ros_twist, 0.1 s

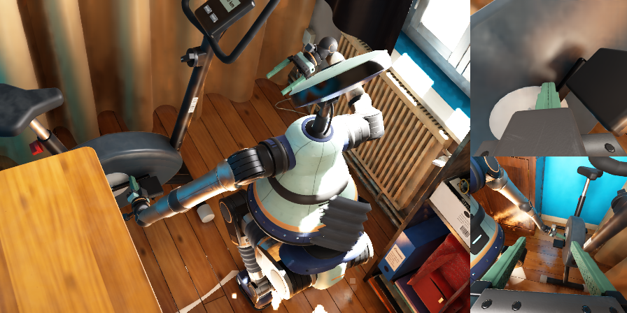R 354 -55 806, -9 90 -42, 99 12 4, 80. L 485 464 313, 97 -12 -22, -24 -69 -68, 0. Camera -711 797 2072, 51 -35 -79, -44 -89 11

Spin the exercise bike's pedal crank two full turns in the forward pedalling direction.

right_twist: {linear: {x: 0.000, y: 0.000, z: 0.000}, angular: {x: 0.00, y: 0.00, z: 0.00}}
right_gripper: {position: 0.080}
left_twist: {linear: {x: -0.004, y: -0.002, z: -0.011}, angular: {x: 0.00, y: 0.00, z: 0.00}}
left_gripper: {position: 0.005}
